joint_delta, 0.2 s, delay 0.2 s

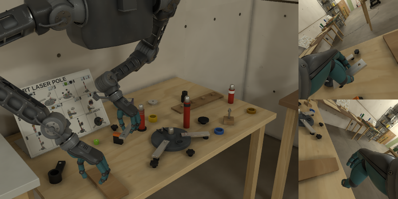R joints -20 82 -35 121 30 -14 22, 299 -308 122, 0 0 -100, 75 67 0, 48, tips 15 15 124, 21 78 126, 4 78 125, -12 79 121. L joints -33 8 -67 109 -64 -89 91, 106 -30 110, -1 0 -100, -91 -42 0, 23, tips 16 -27 125, 21 -65 126, 4 -64 125, -12 -62 122. Torso joints 449. Base. Camera 1099 -698 805, -71 56 -42, 63 78 -2

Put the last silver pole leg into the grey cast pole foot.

R500500500500500499500499t500500500i500500500r500499500 L464501555526487458595485t500479494i499513496m500505498r500504499
